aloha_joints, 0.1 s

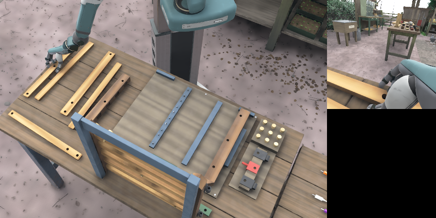R joints 99 75 83 -27 49, -15 -671 14, 39 -42 -82, -73 -69 0, 26, tips 15 18 124, 15 75 125, 6 43 74. Torso joints 797. Base. Camera 1196 -414 1397, -51 13 -85, 26 97 0
[1.734, 1.309, 1.452, -0.478, 0.860, 0.27, 0.015, 0.018, 0.124, 0.015, 0.075, 0.125, 0.006, 0.043, 0.074, 0.797, 0.000, 0.000, 0.000]

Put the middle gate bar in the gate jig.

[1.735, 1.308, 1.453, -0.479, 0.859, 0.24, 0.015, 0.024, 0.124, 0.015, 0.069, 0.125, 0.006, 0.043, 0.075, 0.797, 0.000, 0.000, 0.000]
